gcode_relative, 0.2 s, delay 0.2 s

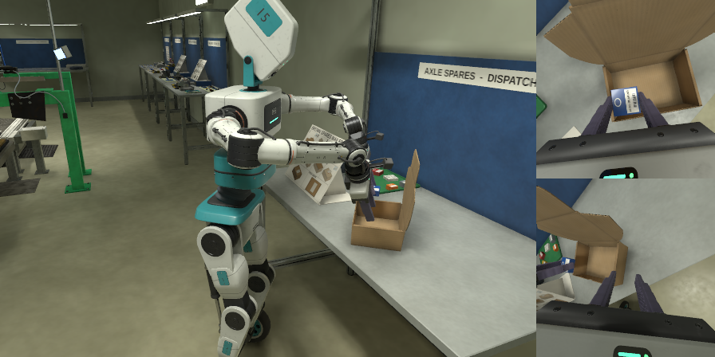R 524 -192 186, 23 49 -84, 3 -87 -50, 44. L 514 113 145, 35 0 -94, -2 -100 -1, 58. Base. Camera 558 -1372 700, -28 90 -34, 95 30 0

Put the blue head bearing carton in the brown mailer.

T2 G91 G1 X3.1 Y-13.9 Z-36.7 A-0.1 B0.1 C0.5 S53.6
